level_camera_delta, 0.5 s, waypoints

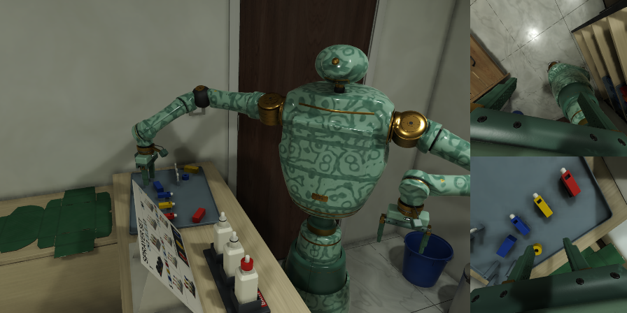R -342 699 1264, 0 100 0, -18 0 -98, 52. L 526 702 877, 0 100 0, -90 0 43, 110. Base. Camera 1694, 1 42 91, 100 -1 0

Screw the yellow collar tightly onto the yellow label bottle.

R450590567500500501500 L500500500
